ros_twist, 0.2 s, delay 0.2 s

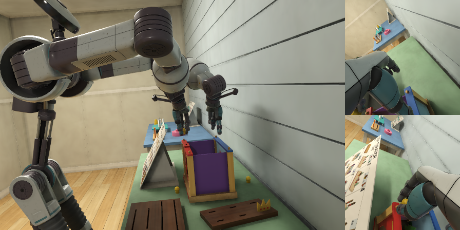R 569 133 1017, 2 4 -100, 42 91 5, 8, tips 21 43 153, 29 69 154, 6 72 154. L 739 135 1011, 0 0 -100, 3 -100 0, 86, tips 21 14 152, 21 -130 153, 8 -54 93. Base. Camera 474 -1225 1252, 4 99 -11, 100 -5 -9

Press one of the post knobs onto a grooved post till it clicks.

right_twist: {linear: {x: -0.001, y: 0.005, z: -0.026}, angular: {x: -0.01, y: 0.02, z: 0.00}}
right_gripper: {position: 0.000}
right_thumb: {thumb_x: 0.000, thumb_y: 0.000, thumb_z: 0.000}
right_index: {index_x: 0.000, index_y: 0.000, index_z: 0.000}
right_middle: {middle_x: 0.000, middle_y: 0.000, middle_z: 0.000}
left_twist: {linear: {x: 0.000, y: 0.000, z: 0.000}, angular: {x: 0.00, y: 0.00, z: 0.00}}
left_gripper: {position: 0.086}
left_thumb: {thumb_x: 0.000, thumb_y: 0.000, thumb_z: 0.000}
left_index: {index_x: 0.000, index_y: 0.000, index_z: 0.000}
left_middle: {middle_x: 0.000, middle_y: 0.000, middle_z: 0.000}
cmd_vel: {linear: {x: 0.000, y: 0.000}, angular: {z: 0.00}}
